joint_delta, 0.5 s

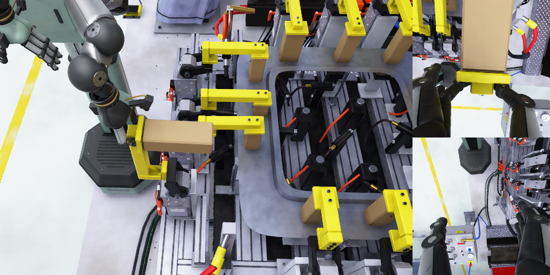R joints 159 -4 -115 86 -64 71 91, 405 68 1453, 0 0 -100, 0 100 0, 126, tips 0 -75 145, 23 74 147, 0 74 147, -23 74 147. L joints 141 -6 137 64 65 69 33, 615 381 1416, 0 21 -98, 100 -1 0, 31, tips 0 26 144, 23 -79 145, 0 -22 146, -23 -79 145. Torso joints 889. Camera 1069 582 2180, -50 -2 -86, -3 100 0

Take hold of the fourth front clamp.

R500495500496500502500500 L467507405470488479438485t500467484i500500500m500546471r500500500
